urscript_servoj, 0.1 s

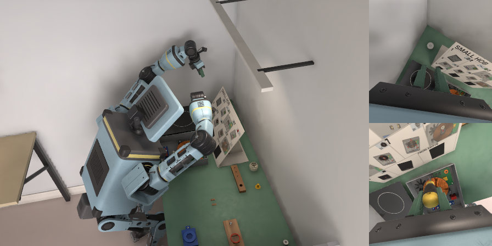R joints 154 12 -99 86 120 -90 98, 491 -9 217, 1 0 -100, -44 -90 0, 31. L joints 152 25 -84 49 91 -105 25, 662 270 353, 29 -1 -96, 0 -100 1, 22. Torso joints 307. Base. Camera -68 -1159 1454, 28 67 -68, 89 -44 -8
servoj([2.6949, 0.2075, -1.7264, 1.4955, 2.0873, -1.5777, 1.7020]) # right
rq_move(183) # right
servoj([2.6495, 0.4427, -1.4600, 0.8574, 1.5902, -1.8277, 0.4323]) # left
rq_move(204) # left
set_torso([0.307])
set_base([0.000, 0.000, 0.0000])

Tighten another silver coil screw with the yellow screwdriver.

servoj([2.7442, 0.1951, -1.7916, 1.4956, 2.1388, -1.5439, 2.0577]) # right
rq_move(205) # right
servoj([2.6510, 0.4407, -1.4601, 0.8533, 1.5898, -1.8285, 0.4305]) # left
set_base([0.000, 0.000, -0.0003])
